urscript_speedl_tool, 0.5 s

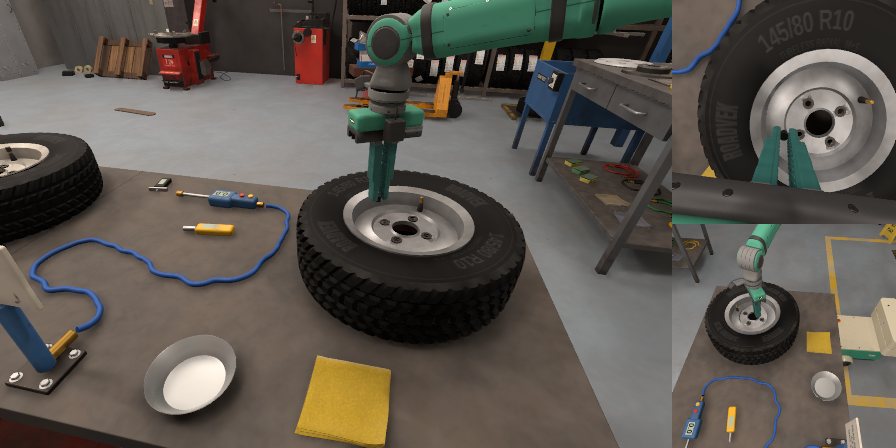R 94 329 617, 0 100 1, 94 -1 34, 11. Camera 535, 1 55 84, 100 -2 0

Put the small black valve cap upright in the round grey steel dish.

speedl(in_tool([-0.091, -0.219, 0.005, 0.00, 0.00, 0.00]), a=5)
rq_move(255)
